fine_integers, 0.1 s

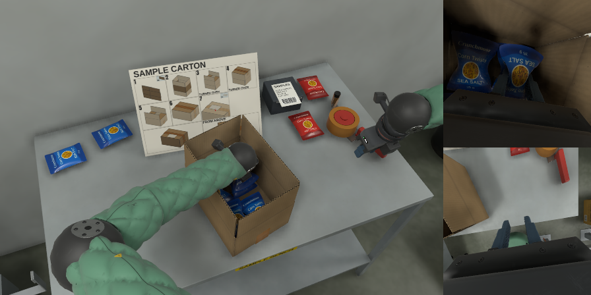R 661 -218 282, 26 0 -97, 0 -100 0, 31. L 848 57 75, 37 -17 -91, 14 -96 24, 34. Base. Camera 240 385 1110, 55 -25 -80, -39 -92 2
66124,-21824,28151,31139,-76,4049,3064,84848,5736,7450,28676,2729,5246,3384,0,0,0

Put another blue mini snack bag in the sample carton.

66122,-21839,28135,31139,-75,4049,3064,84918,5652,6896,28677,2743,5287,3304,-3,6,3
